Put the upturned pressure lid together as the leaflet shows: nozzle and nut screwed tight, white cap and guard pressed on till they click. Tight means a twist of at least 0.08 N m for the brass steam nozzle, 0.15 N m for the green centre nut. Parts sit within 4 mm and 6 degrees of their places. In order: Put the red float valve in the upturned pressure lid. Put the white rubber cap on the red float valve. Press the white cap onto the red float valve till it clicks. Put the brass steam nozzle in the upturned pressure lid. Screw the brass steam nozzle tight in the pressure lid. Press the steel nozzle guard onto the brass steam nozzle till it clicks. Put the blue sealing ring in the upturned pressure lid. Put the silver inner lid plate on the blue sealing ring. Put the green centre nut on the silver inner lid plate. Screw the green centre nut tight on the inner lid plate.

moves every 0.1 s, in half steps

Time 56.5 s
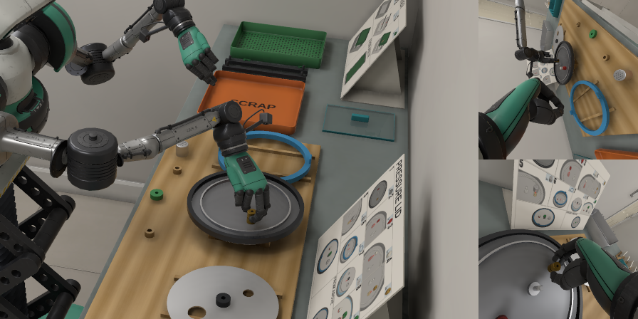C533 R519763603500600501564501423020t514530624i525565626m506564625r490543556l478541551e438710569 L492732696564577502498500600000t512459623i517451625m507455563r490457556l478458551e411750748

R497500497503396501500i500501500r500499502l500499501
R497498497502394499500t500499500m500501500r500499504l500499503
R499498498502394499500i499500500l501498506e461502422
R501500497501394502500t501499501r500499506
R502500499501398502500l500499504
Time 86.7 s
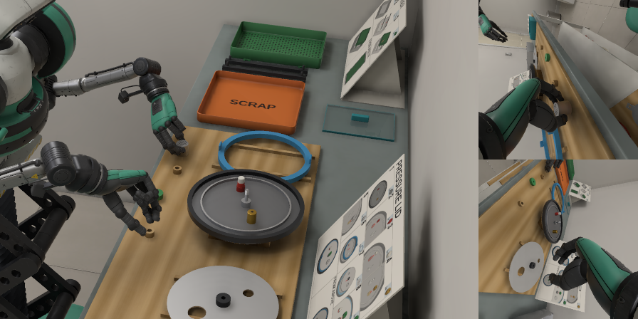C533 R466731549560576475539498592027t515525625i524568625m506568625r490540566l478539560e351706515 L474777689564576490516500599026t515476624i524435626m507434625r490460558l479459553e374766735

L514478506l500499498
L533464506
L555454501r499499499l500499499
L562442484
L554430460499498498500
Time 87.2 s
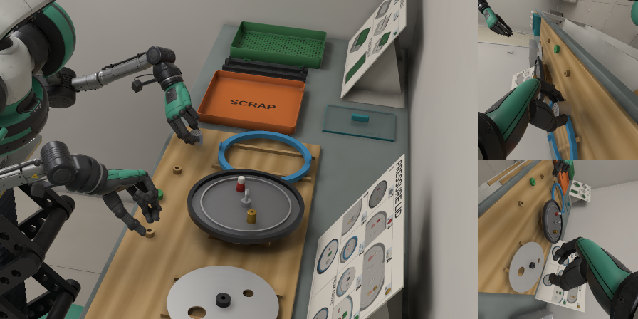C533 R466731549560576475539498592027t515525625i524568625m506568625r490540566l478539560e351706515 L484767688563577490516499599026t515476624i524435626m507434625r490458556l478458551e390765739

L541426439499496498500r500498499e595488495
L533426425e595488482
L527438414497498499500e590488473
L522454405497496499500e583490463
L515472396e572496450
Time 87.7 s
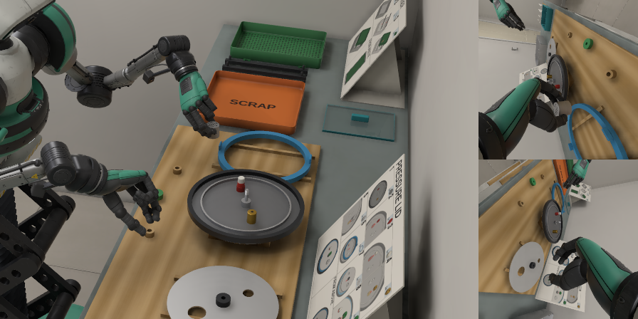C533 R466731549560576475540498592027t515525625i524568625m506568625r490540566l478539560e351707515 L493750668564577493512499599026t515476624i524435626m507434625r490457556l478458551e415761734

L509486390499498498500e558502439
L511494389499496498500e552502433
L522498392498496501500e550500427
L534500395498498501500e549494422
L543500398497498499500t503483495e546490420
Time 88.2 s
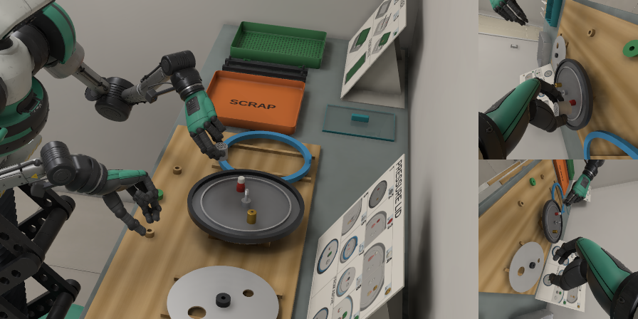C533 R466731549560576475540498592027t515525625i524568625m506568625r490540566l478539560e351706515 L499748640564577495509499600026t515476624i524435626m507434625r490457556l478458551e431760715

L546500399497496499500e544484419
L546500399e539480418
L546500399499498498500e541466432
L542502403e546450454
L538506415e543446472
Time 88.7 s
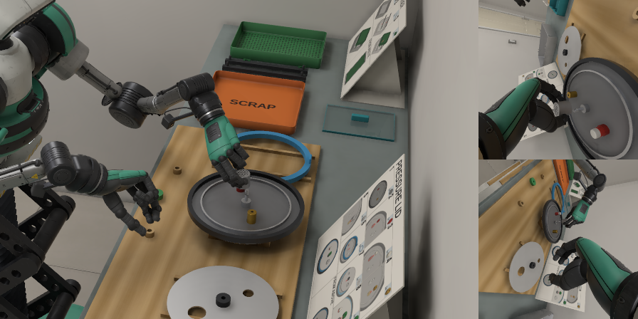C533 R466731549560576475540498592027t515525625i524568625m506568625r490540566l478539560e351706515 L512749613564577498505498600026t516476624i524435626m507434625r490457556l478458551e444751696

L531516433497500499500e534452481
L522524455e520470491
L508524479e508488504
L500520494e501500508
L500512500e498502507
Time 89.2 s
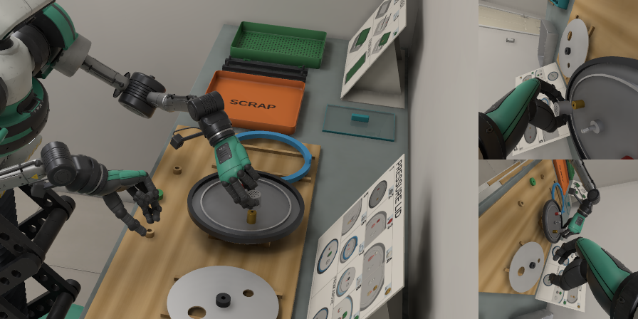C533 R466731549560576475539498592027t515525625i524568625m506568625r490540566l478539560e351706515 L518754603565576497505499600026t516476624i524435626m507434625r490457556l478458551e449743695

hold
hold
L497500499
hold
L500500500
hold
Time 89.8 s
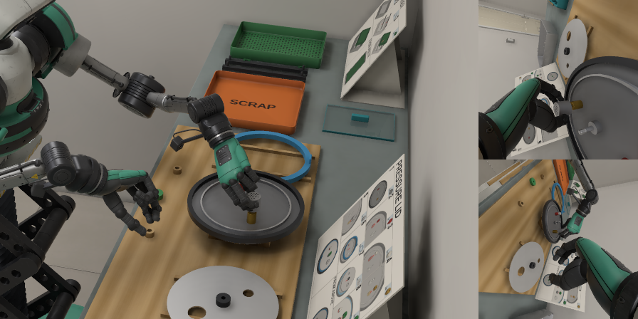C533 R466731549560576475539498592027t515525625i524568625m506568625r490540566l478539560e351706515 L517755603565576497505500600026t516476624i524435626m507434625r490457556l478458551e449744695

hold
Lt502477493i499513496m499510496
L499500498499500504500t502475493m499511496
L499500498500500506500t502475492
L499502498500500506500
L500504500500500506500
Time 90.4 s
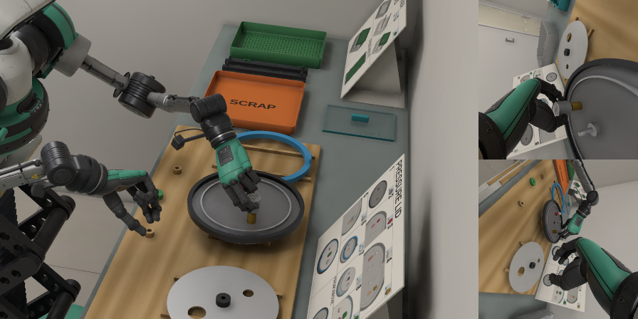C533 R466731549560576475539498592027t515525625i524568625m506568625r490540566l478539560e351706515 L517755603561579497505500600025t515475624i525435626m506435625r490457556l478458551e449743694

L500508500
L498510501
L498512501
L500510500
L500510500
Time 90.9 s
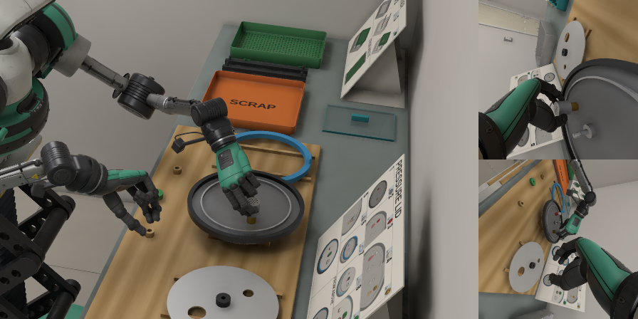C533 R466731549560576475539498592027t515525625i524568625m506568625r490540566l478539560e351706515 L517758603560580497505500600025t515475624i525435626m506434625r490457556l478458551e449744694

L500510500
L501510502
L501510502
L500512500
L498512501i497514495
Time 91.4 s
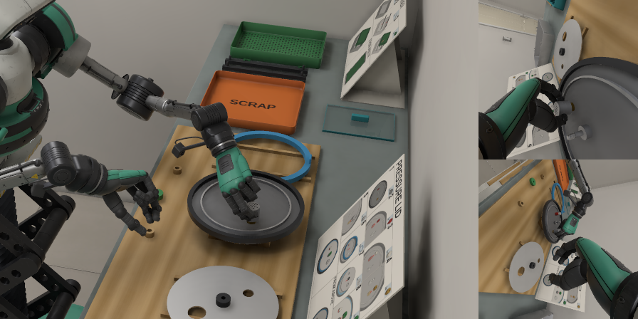C533 R466731549560576475539498592027t515525625i524568625m506568625r490540566l478539560e351706515 L517761603560580497505500600025t515475624i525435626m506434625r490457556l478458551e448745694

L498510501
L500508500
L500510500
L500510500
L500510500
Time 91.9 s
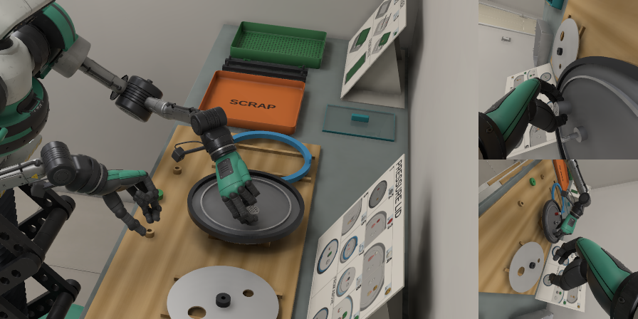C533 R466731549560576475539498592027t515525625i524568625m506568625r490540566l478539560e351706515 L517764603561579497505500600025t515475624i524435625m506435625r490457556l478458551e447746694

L500514500
L500516500
L500514500
L502500499500500500500
hold
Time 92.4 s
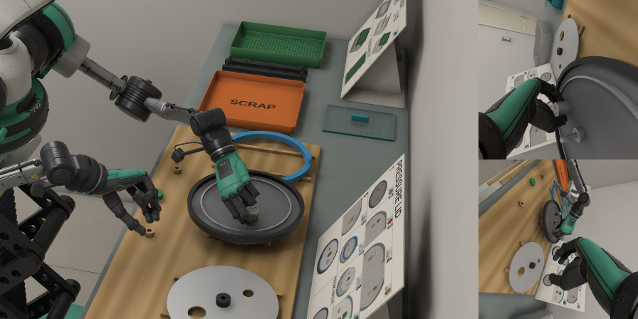C533 R466731549560576475539498592027t515525625i524568625m506568625r490540566l478539560e351706515 L517764603561579496505501600025t515476624i524435625m506435625r490457556l478458551e447747695

hold
hold
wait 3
Rt500498500i500503501m500499499
Rt500489502i498514503m499488492 Lt504474492i498513496
Rt500476501i495526501m499479475
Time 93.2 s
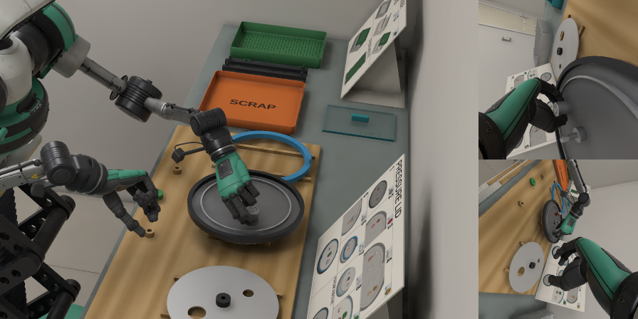C533 R466731549560576475539498592035t515518626i523578628m505559619r490540566l478539560e351706515 L517764603561579496505500600025t515476624i524435625m506435625r490457556l478458551e447747695

Rt500469498i495529498m500481461
Rt500474497i494522496m501490463
Rm501499480
Rm500499491
Rm500499496
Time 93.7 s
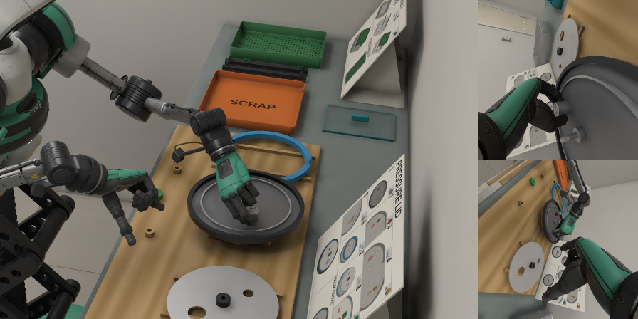C533 R466731549560576475539498592072t515488623i516605624m506544576r490540566l478539560e351706515 L517764603561579496505500600025t515476624i524435625m506435625r490457556l478458551e447747695

Rt500505501i499499500 L500502500501500502500t504476493i498512497m500509497
R515502514503504501500t500511501i499494501 Lt502489498i499505499m500504499
R532506534507508502500t500515501i499489501 L502500499t500501500i500500499m500500499
R547508556513512502500t500513500i500486501 Lt500501500i500499500m500499500
R555512575518516503500t500512500i500487500 Lt500501500i500498500m500498500
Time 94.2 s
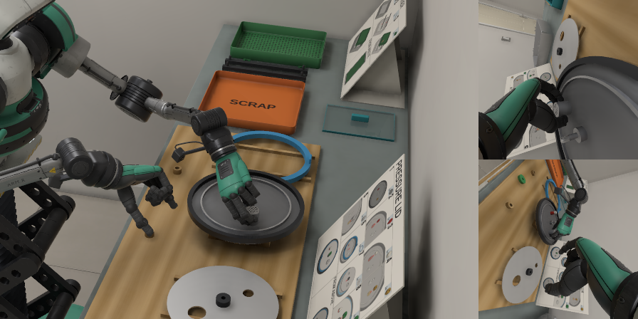C533 R474732558557579477546493589047t515505624i515591625m506543574r490540566l478539560e359705514 L517764603560580497505500600029t515478624i524434625m506434625r490457556l478458551e447746694

R555516594522522503500t500513500i500487500 L501496502t500501500i500498500m500498500
R549518608524524503500t500514500i500488500 L501494502t500503500i500496500m500496500
R541520617526526502500t500512500i500488500 L501482502t500507500i500491500m500491500r500502504l501502502
R534522621530528503500t500509500i500488500e603490522 L501470504t500505500l500501503
R529520623532530502500t500508500i500488500 L512462525495492504500t500502500r500502507l500502506
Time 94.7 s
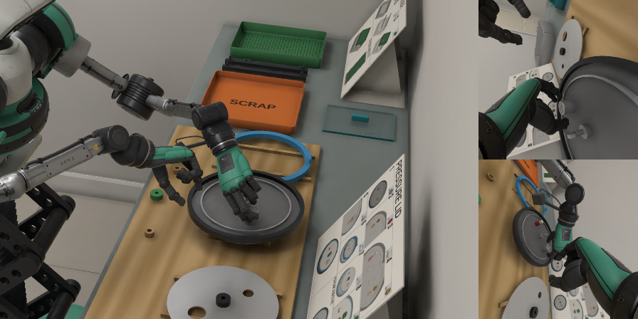C533 R485739589548587486565476572019t515523624i515571625m506543574r490540566l478539560e386702516 L518759604560580497505501600044t515484624i524424625m506424625r490459559l478460554e448745694

R524520622532530502500i500492500 L531464557488480510500m500498500r500500504
R517522625533530504500t501507498i501492498m500500499r500500499l500500499 L546476586479468519500r500500504l500500503
R508520625535532504500t500501500i500497500m500501500r500500501l501500500 L554486603472456526500l501500502
R498520625537534505500t500501500i500499500r500500501e595538568 L554492605469450527500r500500502
R491522623539536504500t501510497i502490497m500500499r500500499l500500499e590544578 L552496599469450527500
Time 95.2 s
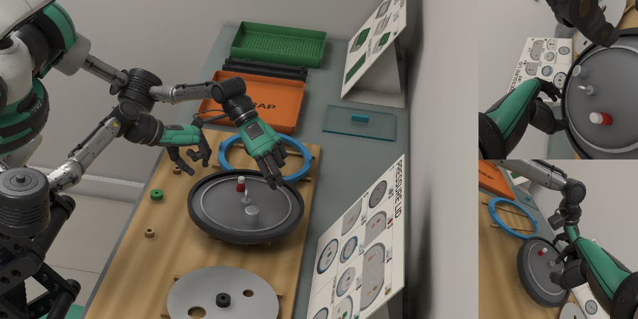C533 R488745623540592502584463539009t515529624i516563625m506544574r490540566l479539560e413708530 L531755628544590496466520592045t515483624i524424625m506423625r490459565l479461559e447746704

R496524621541536504500t500501500i500499500m500500501r500501500l500501500e584550593 L551496595469450529500r500501501l500500501
R507524622540536506500t500504499i500496499m500499500r500500499e576554606 L549498594469448529500r500501501
R518522622538534507500t499494502i498506502m500500501r500500501l500500501e567552617 L548496592469448527500
R524524622535532506500t500500501i499500500e551550622 L547498594469450527500
R526526620533530504500t501509498i501492498m500500498r500500498l500500498e537546625 L547500596469450529500
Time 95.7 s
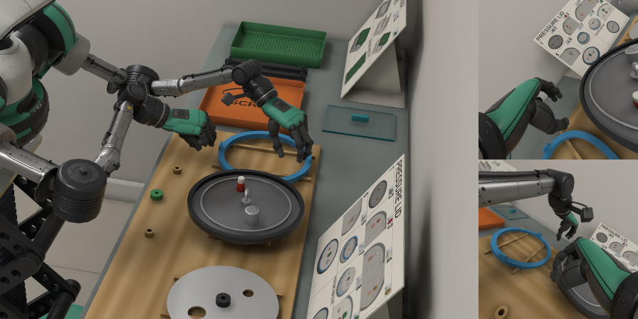C533 R491752657537590522593463496005t515532624i516561625m506543574r490540566l478539560e433722560 L543754653523596483423528557045t515483624i524424625m506423625r490460566l478461560e445747710

R527522619530528503500t500500501i500502500m500501500r499500500l501500500e525538626 L550496599469450529500
R525524612527524504500i499505501m500500501r500500501e513532620 L550500599471452526500
R522524602522520503500t499494501r500500501l500500501e502524611 L550502597474456523500
R518528582517514501500e495518590 L541512582481466519500
R514536563513510500500e490516568 L530528562485476513500
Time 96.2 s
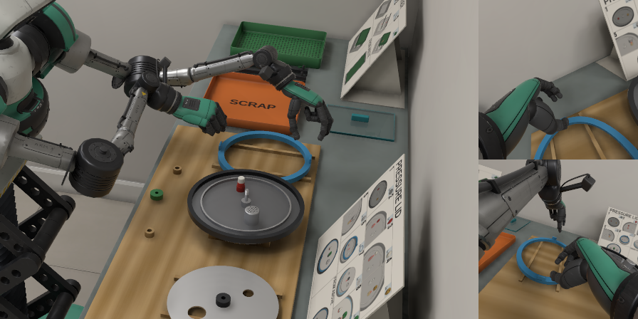C533 R497760685539586533591470471007t515531624i515563625m506544575r490540566l479539560e436730591 L556756678511593466403518516045t515483624i524424625m506423625r490460566l478461560e448741712

R510538537508506499500 L518536536494486506500
R506536513 L507534515499494503500
R502524499 L500524500
R499510498
hold
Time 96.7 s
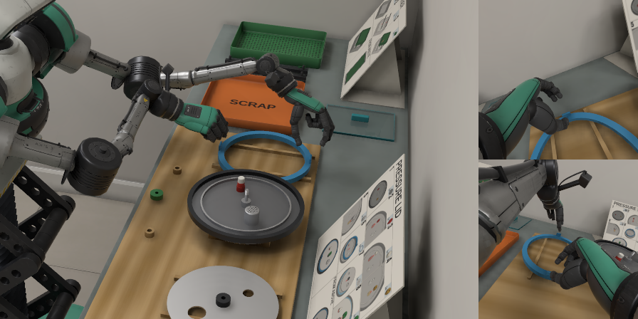C533 R498766688540585534590470469008t515530624i515563625m506544575r490540566l478539560e434733597 L557762681511593465402516511045t515483624i524424625m506423625r490460566l478461560e448742712

hold
hold
Lt500501501i499497501m500502499
Lt500509502i498489502m499514492
Lt500519501i495480501m499526477
Lt500524498i494477497m500528460
